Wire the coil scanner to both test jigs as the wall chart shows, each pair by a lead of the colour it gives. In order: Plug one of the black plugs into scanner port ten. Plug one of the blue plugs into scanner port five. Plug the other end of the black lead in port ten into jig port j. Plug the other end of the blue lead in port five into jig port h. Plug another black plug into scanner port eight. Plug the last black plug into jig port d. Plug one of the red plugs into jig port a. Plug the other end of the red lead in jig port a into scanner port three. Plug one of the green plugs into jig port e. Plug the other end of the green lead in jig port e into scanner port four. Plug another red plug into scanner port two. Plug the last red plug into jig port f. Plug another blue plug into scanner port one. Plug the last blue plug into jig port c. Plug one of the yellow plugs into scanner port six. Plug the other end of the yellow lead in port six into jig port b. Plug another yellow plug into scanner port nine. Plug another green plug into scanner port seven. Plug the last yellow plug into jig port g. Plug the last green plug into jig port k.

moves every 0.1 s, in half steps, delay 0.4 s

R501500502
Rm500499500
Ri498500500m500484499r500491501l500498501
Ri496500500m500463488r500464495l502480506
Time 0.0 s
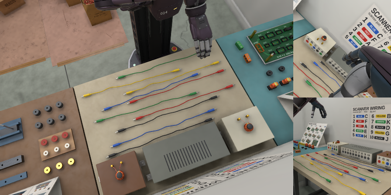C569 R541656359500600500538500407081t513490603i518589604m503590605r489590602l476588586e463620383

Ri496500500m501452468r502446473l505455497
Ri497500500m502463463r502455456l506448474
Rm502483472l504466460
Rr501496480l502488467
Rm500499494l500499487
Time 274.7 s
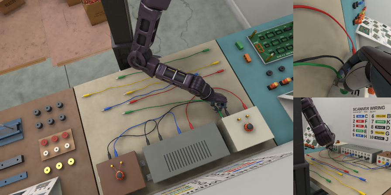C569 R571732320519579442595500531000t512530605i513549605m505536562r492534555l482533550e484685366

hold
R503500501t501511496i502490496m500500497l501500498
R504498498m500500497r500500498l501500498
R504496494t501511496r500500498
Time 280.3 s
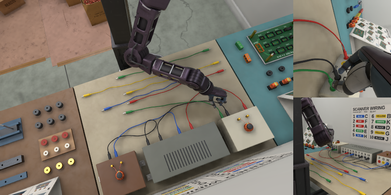C569 R568722325519579442595500531008t513525605i513554605m505536562r492534555l482533550e479685370

R494488512
hold
hold
hold
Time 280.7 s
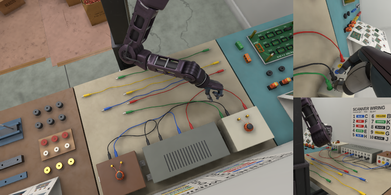C569 R564716330519579442595500531008t513525605i513554605m505536562r492534555l482533550e474684373

hold
B500500495
B501501485
B501501474
B502501463
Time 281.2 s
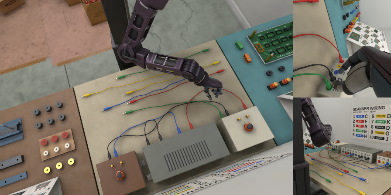C569 R563715331519579442595500531008t513525605i513554605m505536562r492534555l482533550e473684374

B502502454
B503502445
B503502437
B504502429
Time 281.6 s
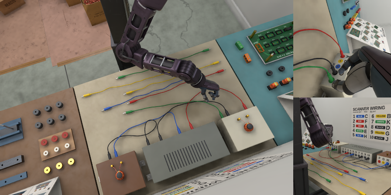C569 R558715327516579441596500526008t513525605i513554605m505536562r492534555l482533550e471684375

B504503424
B504503420
B504503417
B504503416
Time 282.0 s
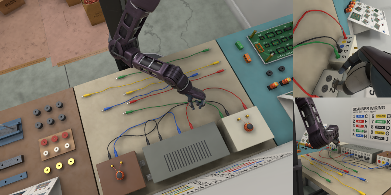C569 R540715317507579439599500510008t513525605i513554605m505536562r492534555l482533550e464684378

B504503416
B504503417
B504503420
B504503425
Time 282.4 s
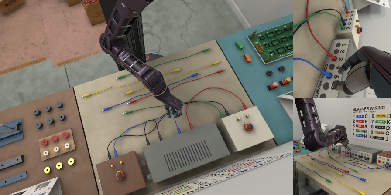C569 R514715309493579440599500487008t513525605i513554605m505536562r492534555l482533550e453684385

B504503430
B503502439
B502502447
B502502457
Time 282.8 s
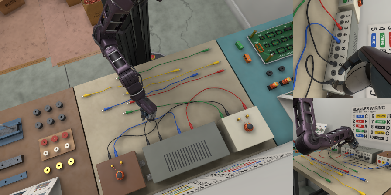C569 R486715307479579443593500465008t513525605i513554605m505536562r492534555l482533550e445684395

B502501466
B501501477
B501500488
hold
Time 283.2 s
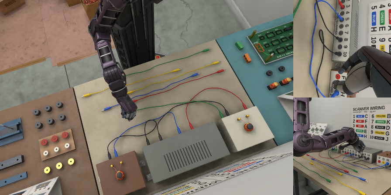C569 R465715309469579447586500449008t513525605i513554605m505536562r492534555l482533550e440684404

hold
R502500499
hold
hold
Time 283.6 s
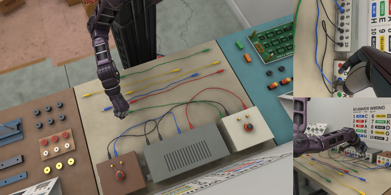C569 R459715311466579449583500444008t513525605i513554605m505536562r492534555l482533550e438684408

hold
R510496498497498499500
R523490493491492495500
R545480488483484488500e504502498
R562466482474478482500
R578450479463476473500e508504498
